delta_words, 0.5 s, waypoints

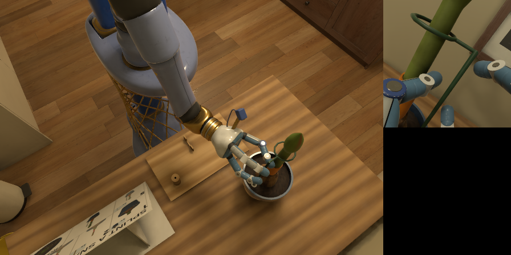R 146 598 176, 75 -1 -66, -66 -1 -75, 51, tips 0 -15 147, 37 22 147, -37 22 146. Base. Camera 843, -5 90 44, 100 5 0

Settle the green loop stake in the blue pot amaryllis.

R left 2 up 1 away 3 close 4t500505499i497497500m503498500
